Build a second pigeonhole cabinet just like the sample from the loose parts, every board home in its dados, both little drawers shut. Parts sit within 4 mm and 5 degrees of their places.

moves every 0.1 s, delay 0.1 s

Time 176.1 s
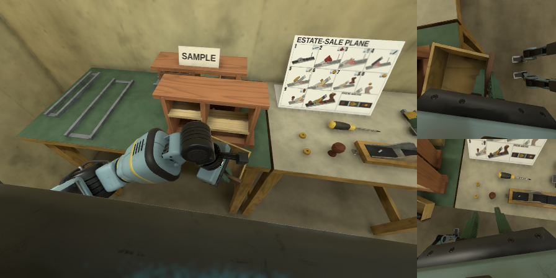C553 R609563307500587549598490519036e642548218 L513625302541591503461520410009e421604288 E508553

L510504513495483496500
L507502511497486497500
L505501508497490498500
L502500505
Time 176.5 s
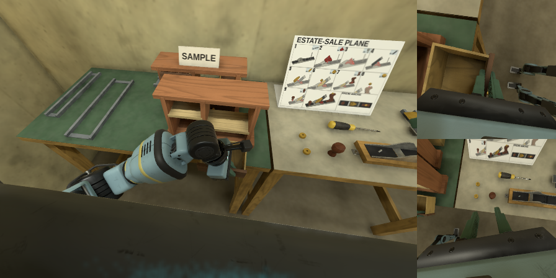C553 R609563307499587549598490519036e642548218 L518627308544590507485514402009e425607286 E508553

L501500501500499500500
hold
hold
hold
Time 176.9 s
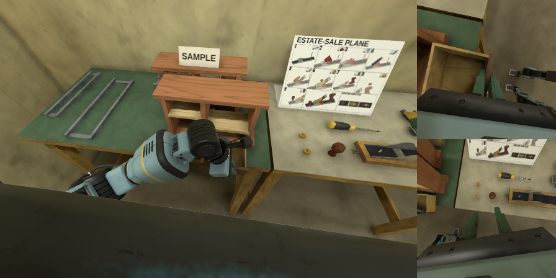C553 R609563307499587549598490519036e642548218 L518627309544589507490513401009e426607285 E508553

hold
hold
L501501508502499501500
L502501516
L502500515502499500500
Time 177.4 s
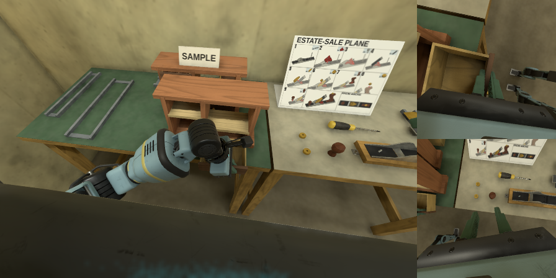C553 R609563307500587549598490519036e642548218 L519627311543590509490514402009e426607286 E508553

L502499510
L504499504
L506499501
L503500500500501501500
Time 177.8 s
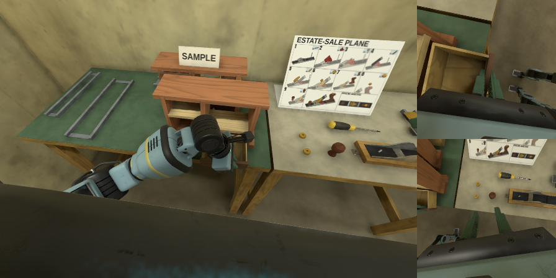C553 R609563307500587549598490519036e642548218 L520627315544589510491515402009e428606287 E508553

L499500501500503501500
L498500501500504500500
L498500502500504500500
L498502501500503501500
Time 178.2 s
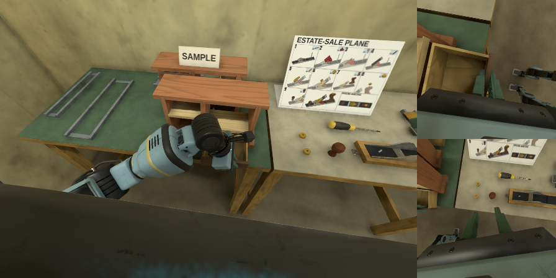C553 R609563307500587549598490519036e642548218 L520627315544590508487515402009e429605287 E508553

L499504501
L500502501499500501500
L500498503496500501500
L500495507493500502500
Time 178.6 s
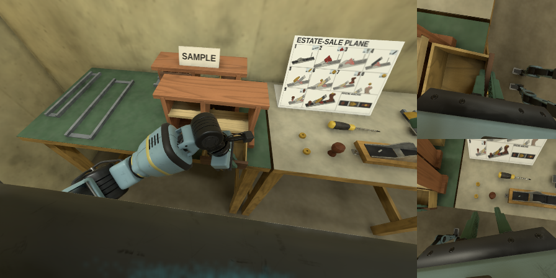C553 R609563307500587549598490519036e642548218 L520628316543590507486514402009e428605288 E508553

L501494509492500502500e507490510
L500497506
L500500502
hold
